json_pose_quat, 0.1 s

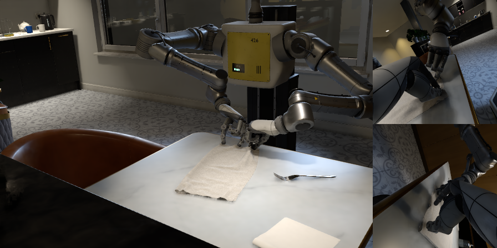R 465 127 22, 60 13 -79, -18 98 3, 29, tips 13 19 134, 16 83 135, 7 47 80, -11 43 71. L 453 207 22, -7 -43 -90, -31 87 -40, 0, tips 17 -39 135, 18 -54 135, 7 -48 68, -11 -46 60. Camera 1631 878 588, -72 -61 -33, -62 78 -6
{"right": {"position": [0.465, 0.127, 0.022], "rotation": [0.323, -0.080, 0.942, 0.043], "gripper": 0.029, "thumb": [0.013, 0.019, 0.134], "index": [0.016, 0.083, 0.135], "middle": [0.007, 0.047, 0.080], "ring": [-0.011, 0.043, 0.071]}, "left": {"position": [0.453, 0.207, 0.022], "rotation": [0.068, 0.143, -0.964, 0.215], "gripper": 0.000, "thumb": [0.017, -0.039, 0.135], "index": [0.018, -0.054, 0.135], "middle": [0.007, -0.048, 0.068], "ring": [-0.011, -0.046, 0.060]}}

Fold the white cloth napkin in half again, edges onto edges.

{"right": {"position": [0.465, 0.126, 0.019], "rotation": [0.323, -0.081, 0.942, 0.044], "index": [0.016, 0.082, 0.135]}, "left": {"thumb": [0.020, -0.067, 0.123], "index": [0.024, -0.028, 0.123], "middle": [0.007, -0.049, 0.068]}}
